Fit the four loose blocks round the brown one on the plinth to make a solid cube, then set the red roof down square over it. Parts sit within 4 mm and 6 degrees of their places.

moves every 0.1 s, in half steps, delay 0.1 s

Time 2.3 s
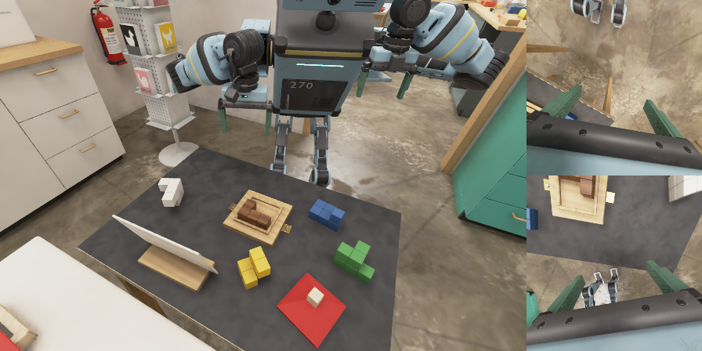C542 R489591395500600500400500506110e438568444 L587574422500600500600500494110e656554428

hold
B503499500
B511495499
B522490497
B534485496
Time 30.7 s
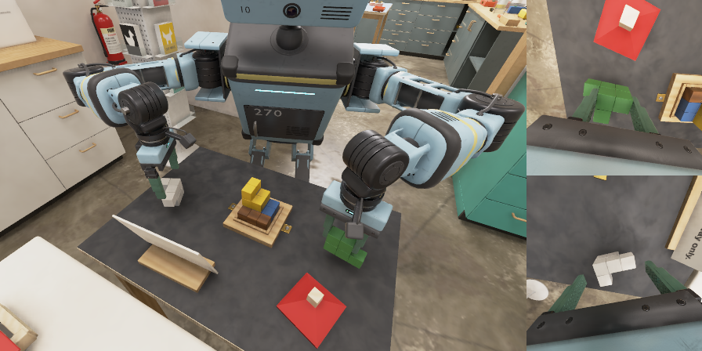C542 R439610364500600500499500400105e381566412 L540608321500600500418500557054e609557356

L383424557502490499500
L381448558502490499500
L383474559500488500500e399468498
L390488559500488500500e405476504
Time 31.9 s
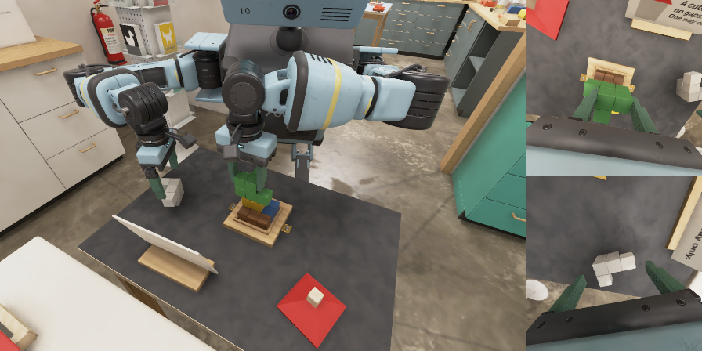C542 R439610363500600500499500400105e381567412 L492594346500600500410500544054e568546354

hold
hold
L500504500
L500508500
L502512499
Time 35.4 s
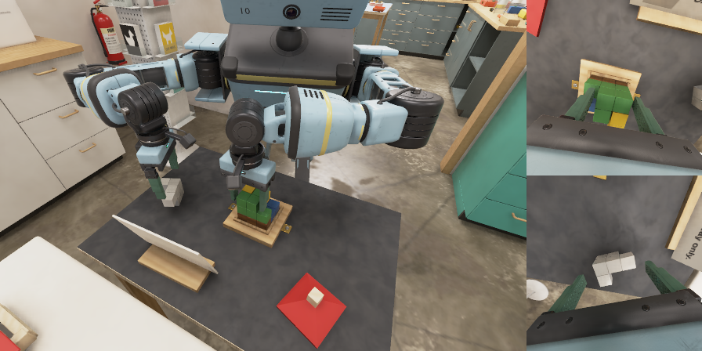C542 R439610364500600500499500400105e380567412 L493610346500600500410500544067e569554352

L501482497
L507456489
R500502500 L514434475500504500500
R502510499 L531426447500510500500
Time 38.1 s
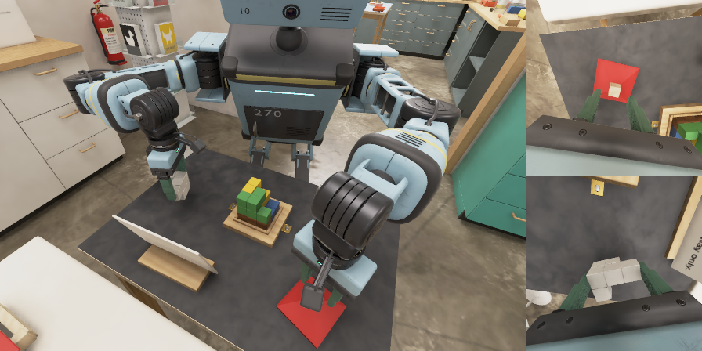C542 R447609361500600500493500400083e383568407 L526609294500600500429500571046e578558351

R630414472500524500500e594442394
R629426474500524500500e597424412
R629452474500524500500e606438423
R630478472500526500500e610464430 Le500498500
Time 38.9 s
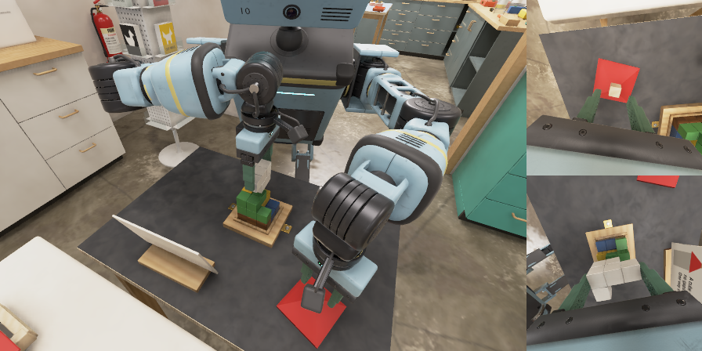C542 R501591349500600501459501409083e426550372 L526609294500600500429500571046e578558351

R521512494e521502494 Le500498500
R506516498500502500500
hold
hold
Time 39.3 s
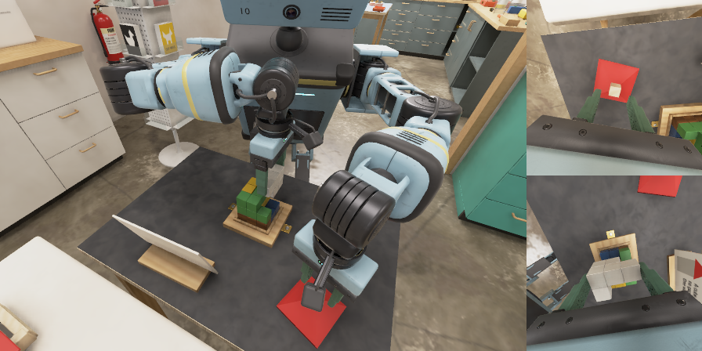C542 R505593348500600501456501410083e433550370 L526608294500600500429500571046e578557351

hold
R500500500
hold
R498504501
R498508501
R498512501
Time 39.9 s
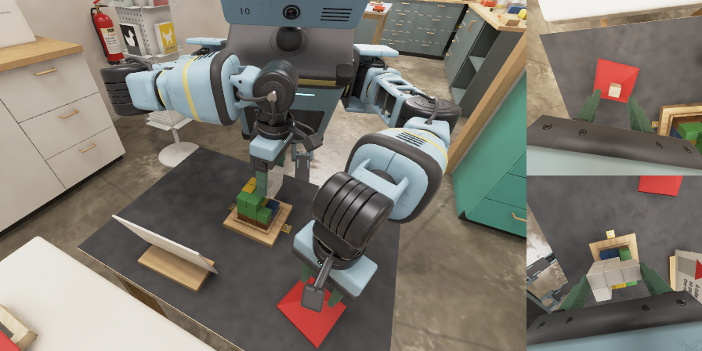C542 R505594348500600501456500410083e432550370 L526609294500600500429500571046e578558351

R500514500
R500516500
R498516501
R498516501
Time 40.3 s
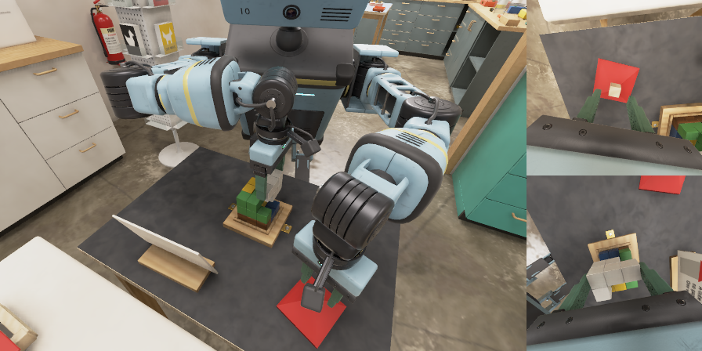C542 R505597348500600501456501410083e432552369 L526609294500600500429500571046e578558351

R500516500
R500518500
R500518500
R500516500
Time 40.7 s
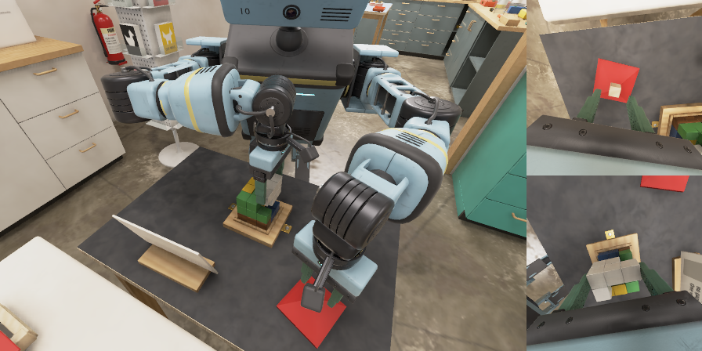C542 R505600348500600501456500410083e432554369 L526609294500600500429500571046e578558351

R502516499
R502518499
R500518500
R498516501
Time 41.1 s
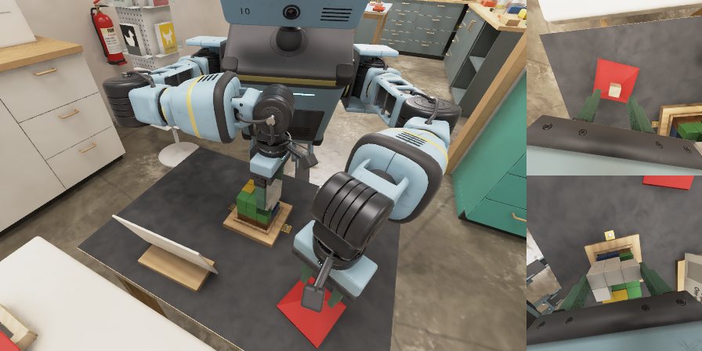C542 R505604348500600501456500410083e432556369 L526609294500600500429500571046e578558351

R500516500
R500514500
R500514500
R499510498
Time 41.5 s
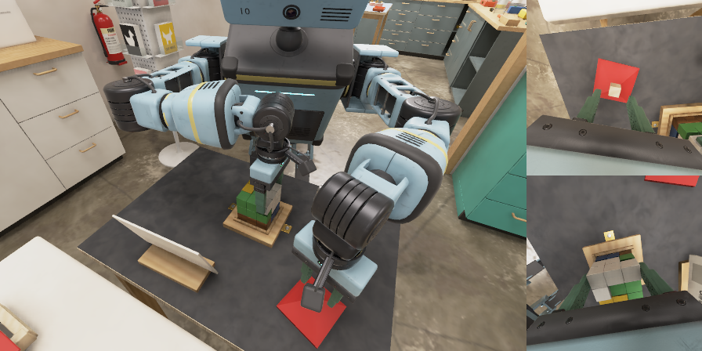C542 R505608348500600501456500410083e431558369 L526609294500600500429500571046e578558351

R500506500
R500502500
hold
hold
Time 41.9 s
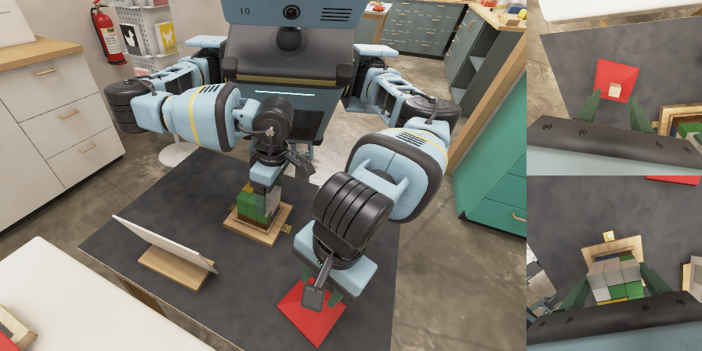C542 R505609348500600500456500410083e431559369 L526609294500600500429500571046e578558351

R500502500500500500514
R500502500500500500513
hold
hold
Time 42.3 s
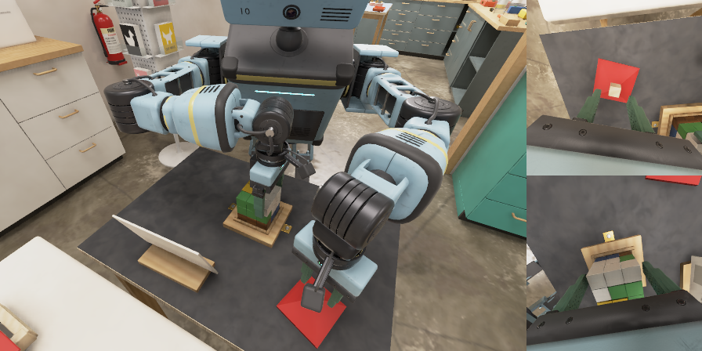C542 R505609348500600500456500410096e431559369 L526609294500600500429500571046e578558351

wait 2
R500494500
R498484501
R495460504
R484440508e488462509
R454422520 L501508502e502504499
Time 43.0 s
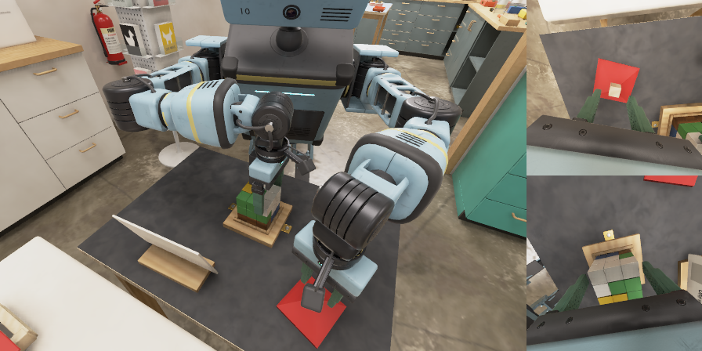C542 R505605348500600500456500410096e431557369 L526609294500600500429500571046e578558351

R423418534 L501520502e506516498
R399434545e411470547 L501542504
R387444547 L500544500500500500488
R386470548 L500542500
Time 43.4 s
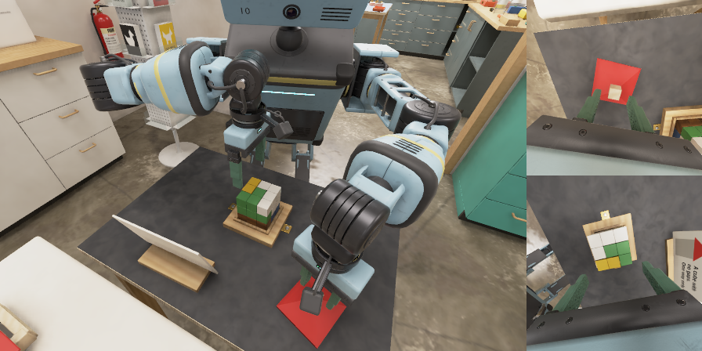C542 R490589354500600500456500410096e417549376 L527613294500600500429500571046e579560351

R384488549 L500532500500500500468
R388498549
R400504547 L500504500
R429508533e443508564
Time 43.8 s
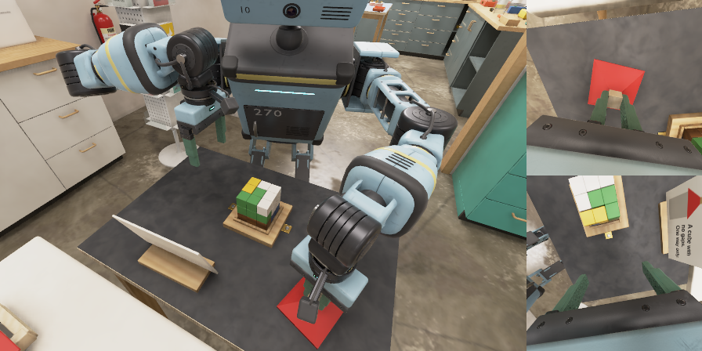C542 R469585363500600500456500410096e396551392 L527619294500600500429500571021e579563351

R458510518e468506540
R481514507e484508519
R494518500
R499514498500500500500
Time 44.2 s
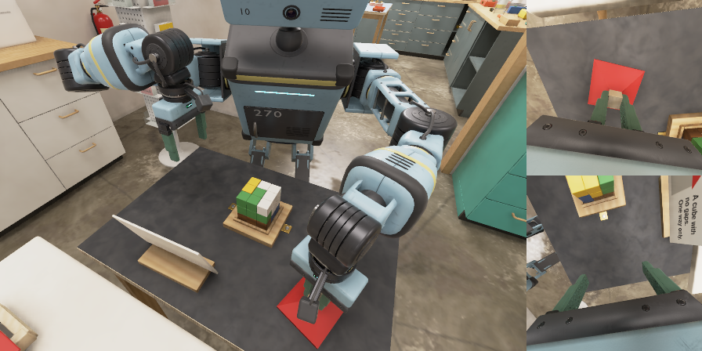C542 R456587370500600500456500410096e388553401 L527619294500600500429500571021e579563350

hold
hold
hold
L501496502
L498484507
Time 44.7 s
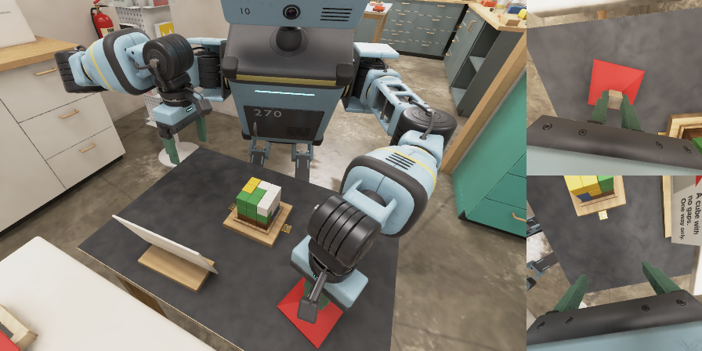C542 R455589370500600500456500410096e388554402 L527619294500600500429500571021e579563350

L490456525500496500500
L477432552500490500500
L460416581500486500500
L449412601500484500500
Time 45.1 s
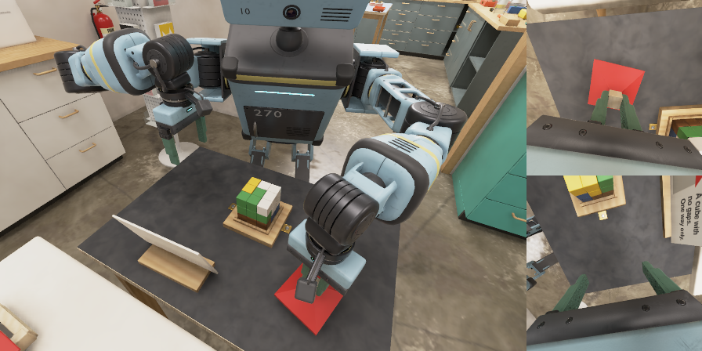C542 R455589369500600500456500410096e388554402 L525613298500600500428500569021e582559351

L441408610500482500500
L441406615502480499500
L439408622502480499500
L441424621502480499500
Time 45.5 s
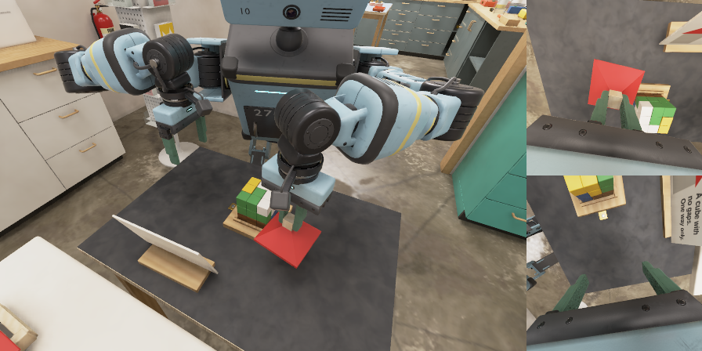C542 R455589369500600500456500410096e388554402 L513592322500600499418501558021e583548352

L444462611501482502500e470460511
L450500594501484502500e472482506
L467536564502488499500e478504500
L484554536502494499500e487520494
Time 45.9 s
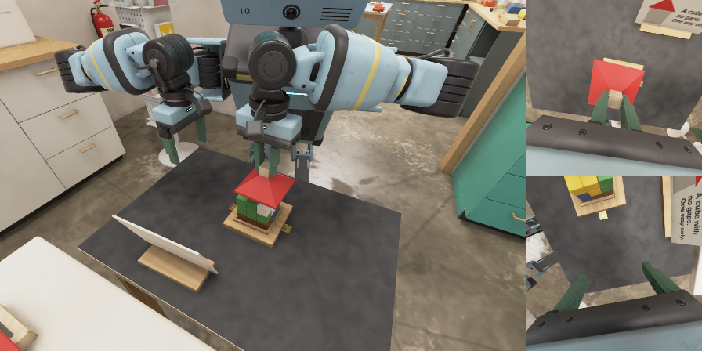C542 R455589370500600500456500410096e388554402 L501583346500600498411500546021e577540354

L496548517
L498528507
L499512503
hold
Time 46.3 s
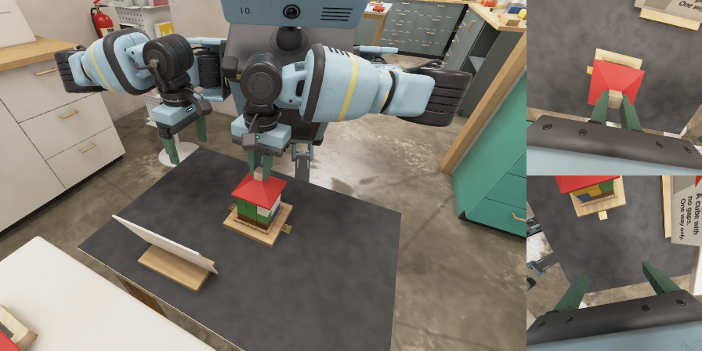C542 R455589369500600500456500410096e388554402 L499592351500600499410500544021e576544353

hold
hold
L500502500
L501506502
L501510502
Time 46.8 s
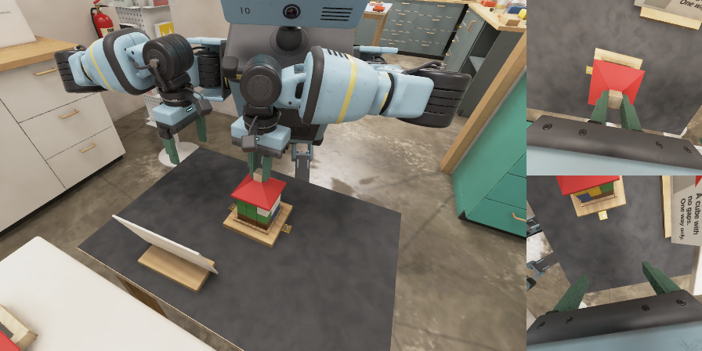C542 R455589370500600500456500410096e388554402 L499593351500600499410500544021e576544353

L500512500
L500512500
L500510500
L500508500
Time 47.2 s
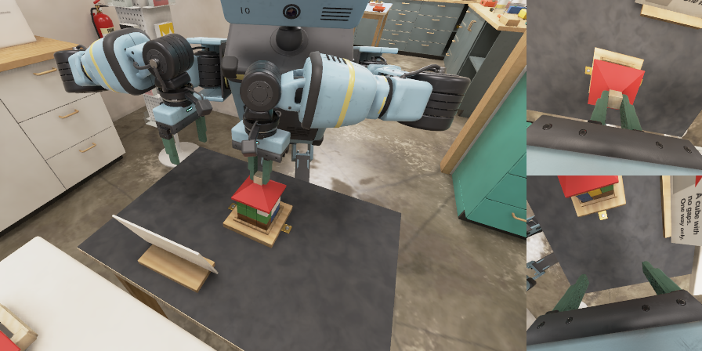C542 R455589370500600500456500410096e388554402 L499595351500600499410500544021e576545353

L500506500
L500506500
hold
hold
L500500500500500500500
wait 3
